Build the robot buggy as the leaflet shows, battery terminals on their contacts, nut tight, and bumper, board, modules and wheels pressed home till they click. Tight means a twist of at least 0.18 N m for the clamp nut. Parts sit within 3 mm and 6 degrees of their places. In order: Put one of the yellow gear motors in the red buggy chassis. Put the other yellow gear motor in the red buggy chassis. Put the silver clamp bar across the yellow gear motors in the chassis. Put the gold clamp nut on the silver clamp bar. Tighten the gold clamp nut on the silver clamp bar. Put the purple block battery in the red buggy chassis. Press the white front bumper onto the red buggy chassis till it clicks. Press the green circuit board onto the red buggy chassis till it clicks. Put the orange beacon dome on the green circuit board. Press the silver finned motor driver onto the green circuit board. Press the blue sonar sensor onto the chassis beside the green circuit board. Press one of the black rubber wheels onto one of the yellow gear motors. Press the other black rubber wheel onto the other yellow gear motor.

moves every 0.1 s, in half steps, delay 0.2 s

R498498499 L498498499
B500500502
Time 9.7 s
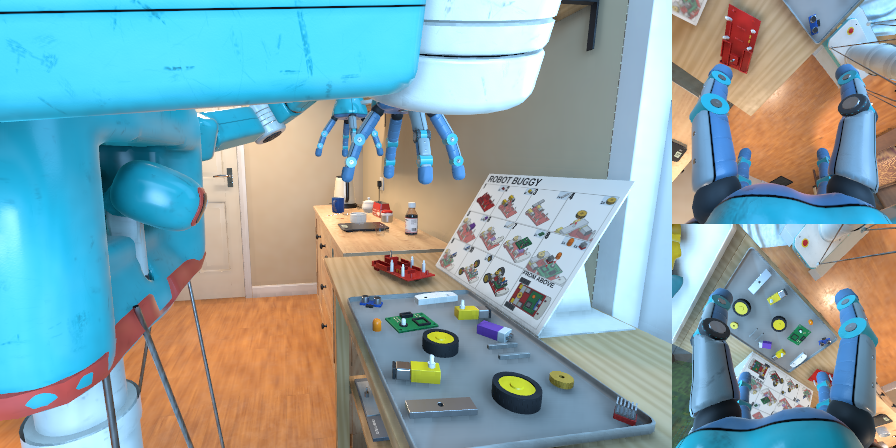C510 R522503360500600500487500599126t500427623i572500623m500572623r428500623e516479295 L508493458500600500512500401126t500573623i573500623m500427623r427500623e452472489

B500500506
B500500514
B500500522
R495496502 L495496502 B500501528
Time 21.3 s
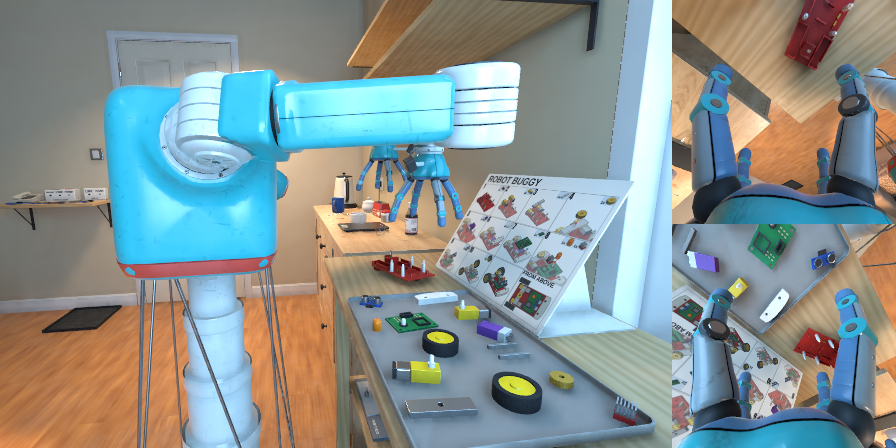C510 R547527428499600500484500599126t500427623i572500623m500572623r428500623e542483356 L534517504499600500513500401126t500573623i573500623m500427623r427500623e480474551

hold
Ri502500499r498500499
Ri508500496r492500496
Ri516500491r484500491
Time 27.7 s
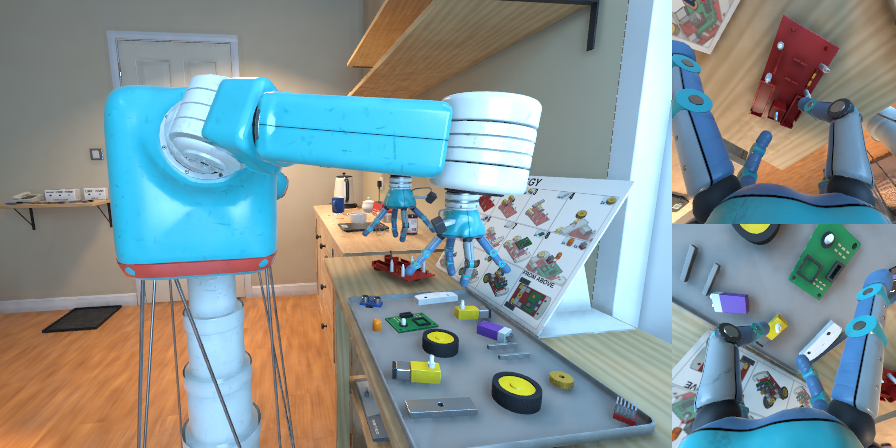C510 R557552406499600500495500600046t500470623i593500611m500530623r407500611e537495337 L542548478499600500513500401046t500530623i596500608m500470623r408500612e494491532

Ri502500498r498500498
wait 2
Ri502500498r498500498
Ri504500496r498500498
R501502498501500498500r498500498
R503510499e499498497
R503518499502500496500
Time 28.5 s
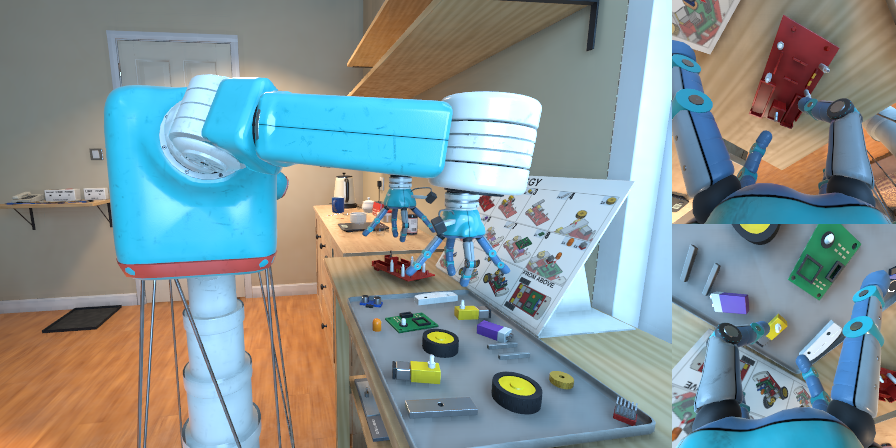C510 R558552406500600500495500600046t500470623i592500612m500530623r409500613e537496337 L542548478499600500513500401046t500530623i596500608m500470623r408500612e494491532

R503522499500500496500
R503528499500500496500
R504532497501500494500
R504534497
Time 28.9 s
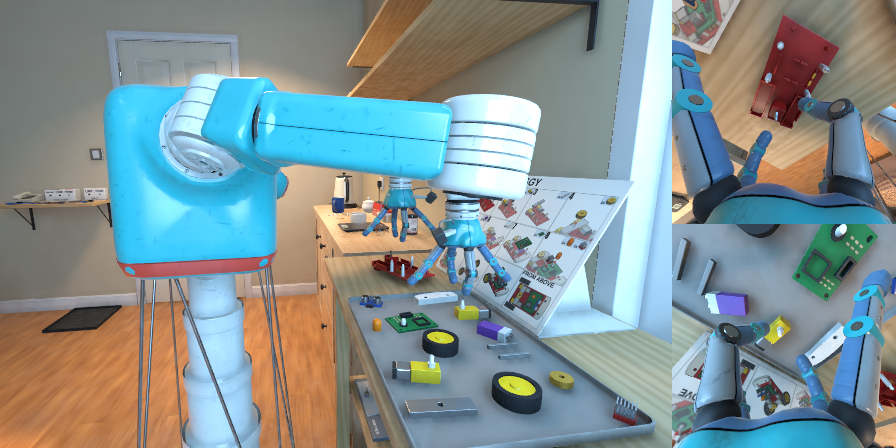C510 R559558406503600500495500600046t500470623i592500612m500530623r410500614e537497337 L542548478499600500513500401046t500530623i596500608m500470623r408500612e494491532

R503534499
R502530501
R500524500
R500516500
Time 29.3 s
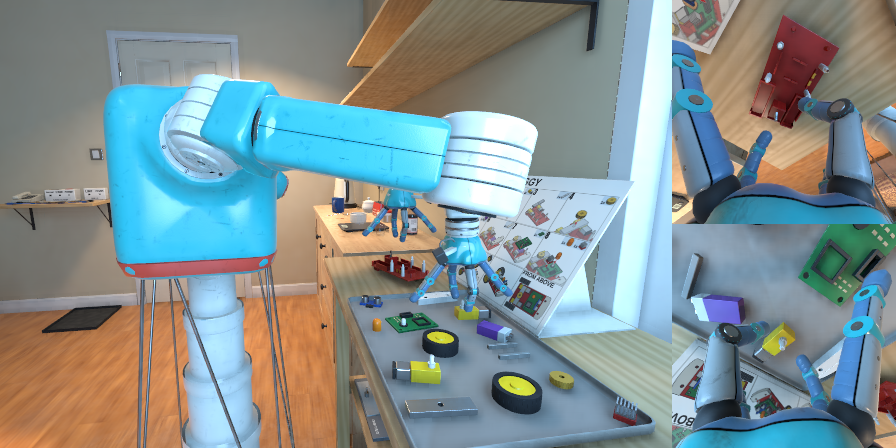C510 R560566406504600500495500600046t500470623i592500612m500530623r410500614e536501338 L542548478499600500513500401046t500530623i596500608m500470623r408500612e494491532

R500508500
R500502500
R498500499
hold
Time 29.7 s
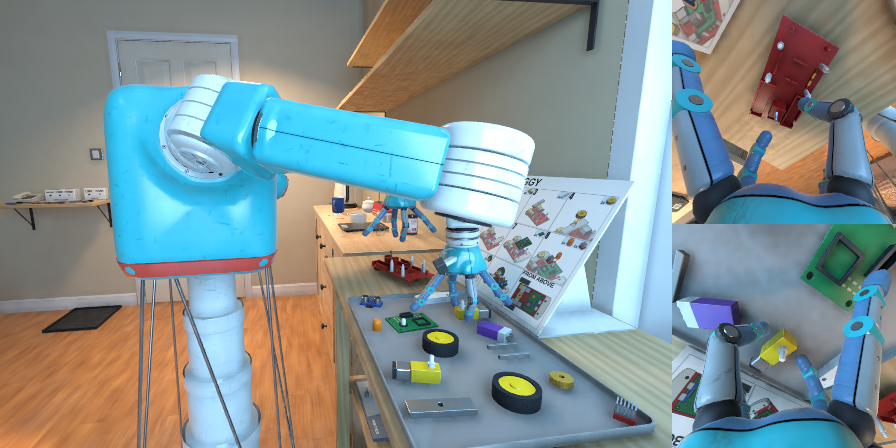C510 R560569406504600500495500600046t500470623i592500612m500530623r410500614e536503338 L542548478499600500513500401046t500530623i596500608m500470623r408500612e494491532

hold
Rt500504500m500497500r494500495
Rt500506500m500495500
Rr494500495
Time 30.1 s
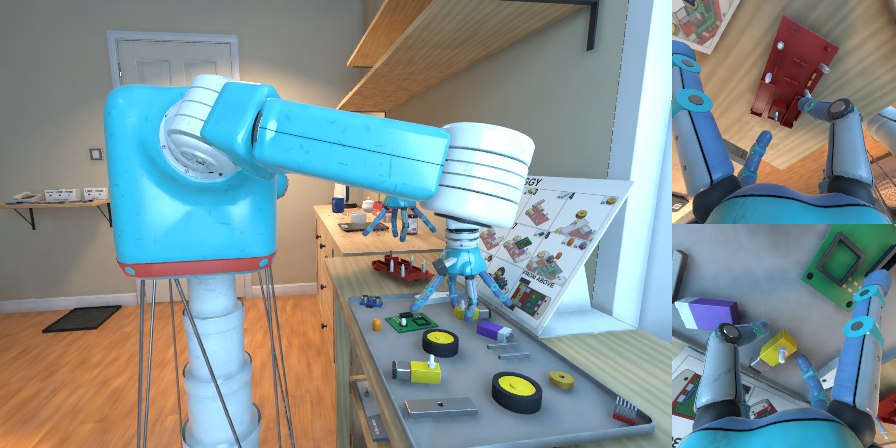C510 R560569406504600500495500600045t500471623i592500612m500529623r410500613e536503338 L542548478499600500513500401046t500530623i596500608m500470623r408500612e494491532

Rt500506500m500495500
Rt500506500m500495500
Rt500506500m500495500
Rt500506500m500495500
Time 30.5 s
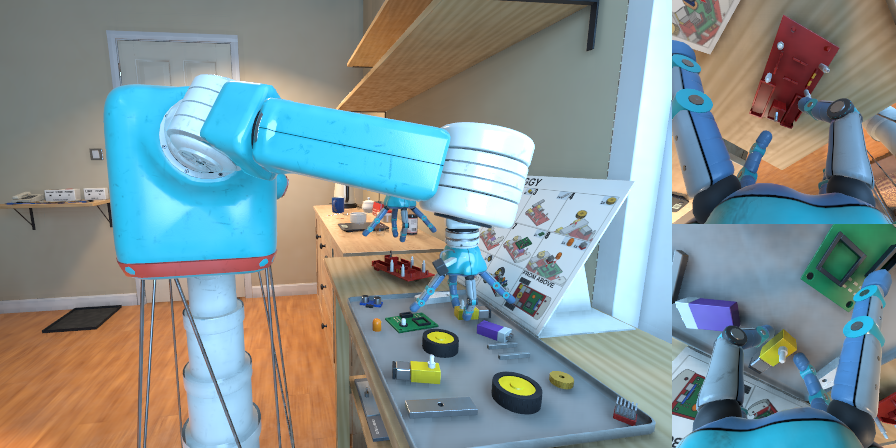C510 R560569406504600500495500600032t500479623i592500612m500524623r404500609e536503338 L542548478499600500513500401046t500530623i596500608m500470623r408500612e494491532

Rt500506500m500495500
Rt500506500m500495500
Rt500506500m500495500
Rt500503499m500497499
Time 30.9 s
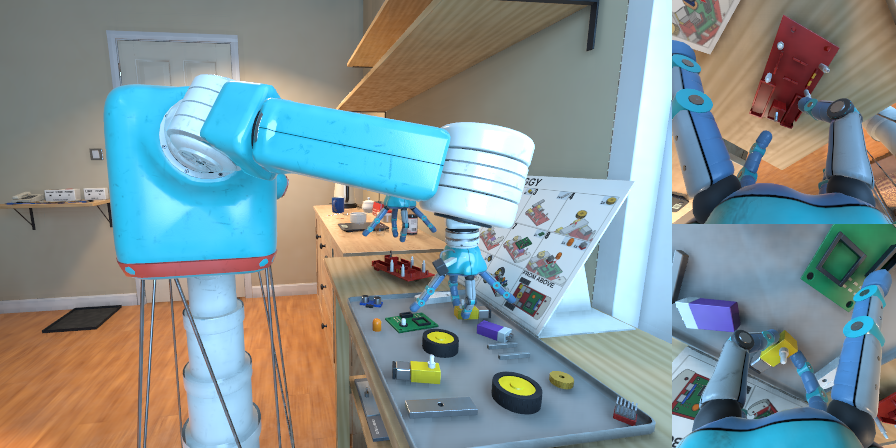C510 R560569406504600500495500600020t500485624i592500612m500519623r404500609e536503338 L542548478499600500513500401046t500530623i596500608m500470623r408500612e494491532

Rt500508495i503500498m500487494r502500501
Rt500514490i499500500m500478487r504500504
Rt500517489i497500502m500475485r505500505
Ri495500504r505500504
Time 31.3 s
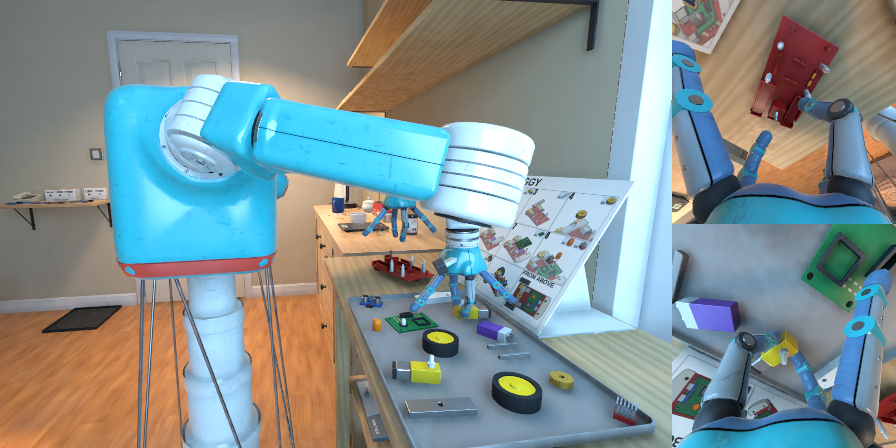C510 R560569406504600500495500600017t500487623i593500612m500518623r406500610e536503338 L542548478499600500513500401046t500530623i596500608m500470623r408500612e494491532

Rt500516491i495500504r505500504
Ri494500504r506500505
Ri495500504
Ri495500503r502500501
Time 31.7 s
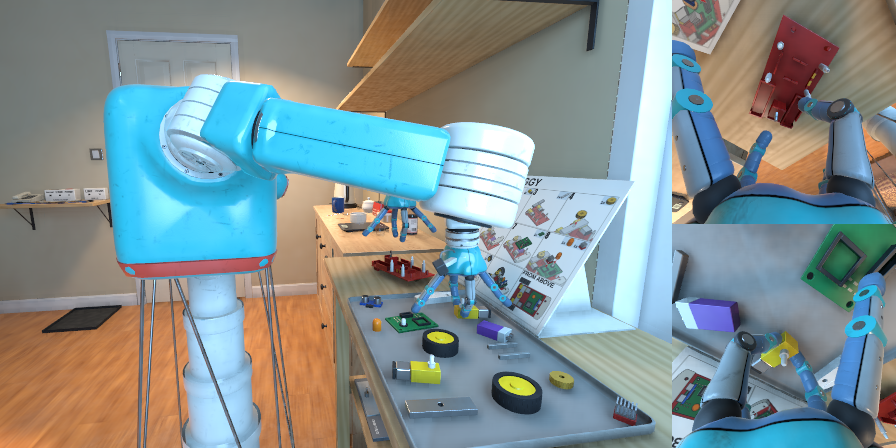C510 R560569406504600500495500600016t500488622i587500616m500517623r413500616e536503338 L542548478499600500513500401046t500530623i596500608m500470623r408500612e494491532

Ri495500503
Ri497500502r502500501
R498496499i497500501r504500502
R498492499
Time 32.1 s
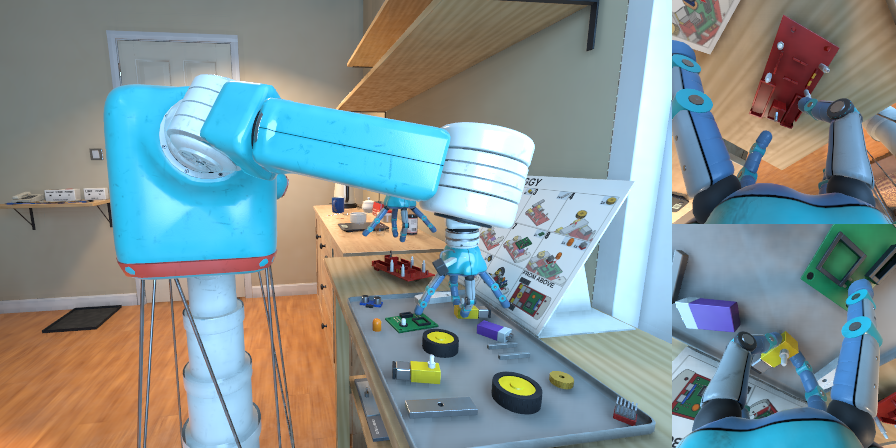C510 R560569406504600500495500600016t500488622i582500619m500517623r415500618e536503338 L542548478499600500513500401046t500530623i596500608m500470623r408500612e494491532

R498486499r504500502
R497480501i497500501r504500502
R496476500i496500502r504500502
R493474501
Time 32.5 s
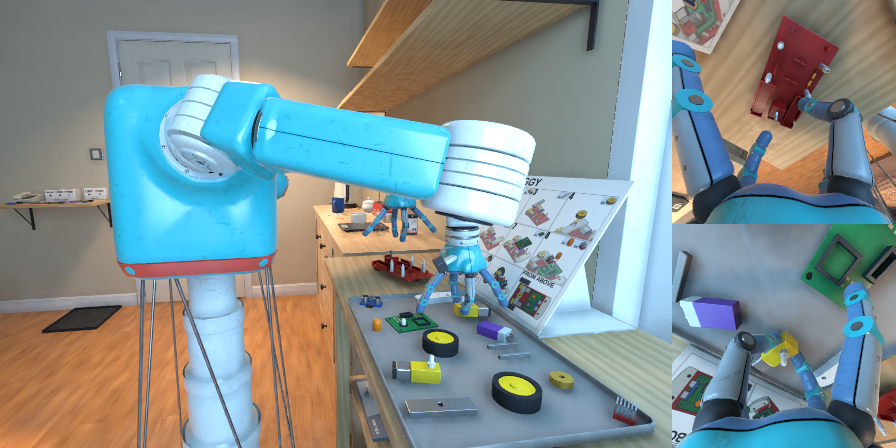C510 R560567406504600500495500600016t500488622i579500620m500517623r420500620e536502338 L542548478499600500513500401046t500530623i596500608m500470623r408500612e494491532

R491472505t500515491r503500501
R490470506
R489470508
R489472508
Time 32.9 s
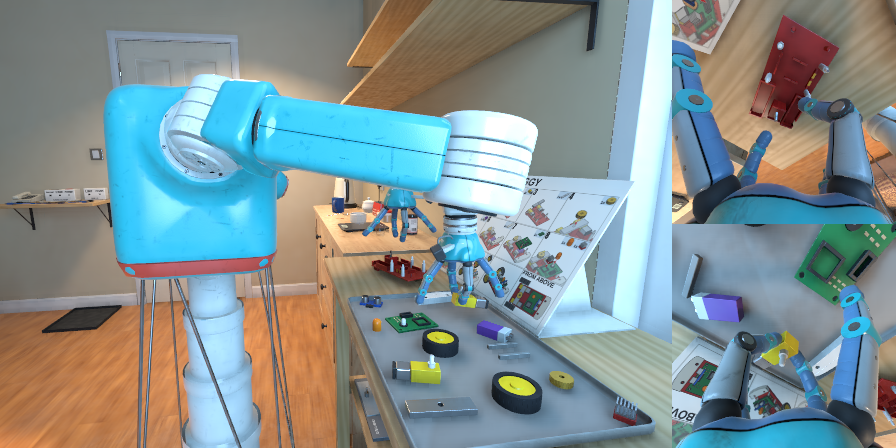C510 R558561407504600500495500600016t500488622i576500622m500517623r424500621e536499338 L542548478499600500513500401046t500530623i596500608m500470623r408500612e494491532

R490472506
R490476506
R491478505
R494484504
